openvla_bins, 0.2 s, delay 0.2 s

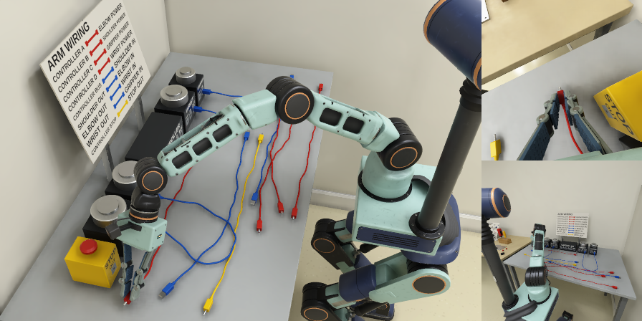R -254 297 1159, -21 94 26, -91 -29 31, 13. Base. Camera 1055, 0 -73 -68

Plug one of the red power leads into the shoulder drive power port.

131 112 126 129 149 148 0 128 128 128
